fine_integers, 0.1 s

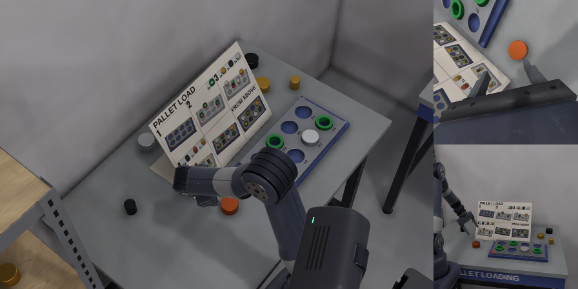R 460 -76 118, 5 -48 -87, -77 54 -34, 76. Base. Camera -172 582 1616, 40 -43 -81, -77 -64 -4
45982,-7649,11786,12474,-26033,7080,7572,0,0,0

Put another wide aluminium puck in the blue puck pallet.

47456,-4740,11693,14219,-24527,7494,7572,8,-8,1
